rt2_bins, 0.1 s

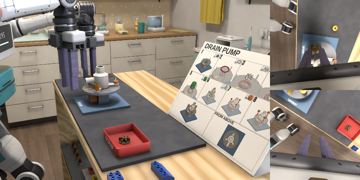R 445 -260 163, 0 0 -100, 71 -71 0, 34. L 474 -1 118, 0 0 -100, 80 60 0, 23. Camera 613 -1081 416, 4 95 -32, 100 -4 0

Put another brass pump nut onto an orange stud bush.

0 128 128 128 128 128 128 187 128 128 128 128 128 127 179
